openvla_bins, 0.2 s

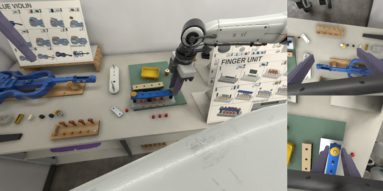R 144 -29 532, 0 60 80, 15 79 -60, 36. L -357 -82 268, 0 60 80, -93 30 -22, 128. Base. Head -22 53. Camera 511, 0 -60 -80

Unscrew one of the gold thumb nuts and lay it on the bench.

128 128 128 128 129 129 47 128 128 128 128 128 128 255 128 128 128 128 128
